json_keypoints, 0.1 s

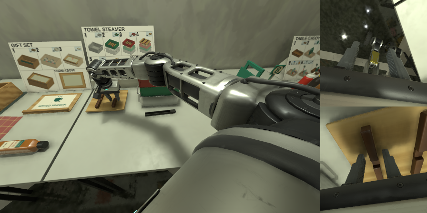R 632 -148 42, 18 -12 -98, 57 82 0, 35. L 330 265 232, 0 0 -100, 23 -97 0, 55. Base. Head -40 46. Camera 102 -52 457, 53 -45 -72, -64 -77 0
{"right": {"points": [610.3, -133.2, 158.8, 615.8, -170.1, 41.5, 647.3, -125.3, 41.6]}, "left": {"points": [329.7, 265.7, 352.4, 338.3, 228.8, 232.5, 321.3, 301.9, 232.3]}, "base": [0.0, 0.0, 0.000], "head": [-0.699, 0.800]}

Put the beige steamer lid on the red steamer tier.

{"right": {"points": [610.3, -132.9, 152.0, 615.9, -169.7, 34.7, 647.3, -124.9, 34.9]}, "left": {"points": [329.7, 265.6, 352.4, 338.3, 228.7, 232.6, 321.3, 301.8, 232.3]}}
